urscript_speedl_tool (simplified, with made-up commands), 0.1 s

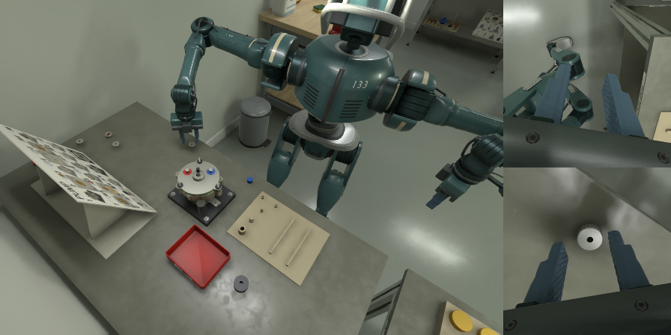R -197 738 732, 0 100 0, 99 0 16, 41. L 558 596 393, 0 100 1, -77 1 -64, 32. Base. Camera 777, 5 77 63, 100 -6 0

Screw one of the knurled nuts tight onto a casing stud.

right: speedl(in_tool([0.000, 0.004, 0.015, 0.00, 0.00, 0.00]), a=5)
right: rq_move(160)
left: speedl(in_tool([0.000, 0.000, 0.000, 0.00, 0.00, 0.00]), a=5)
left: rq_move(180)
set_base([0.000, 0.000, 0.00])
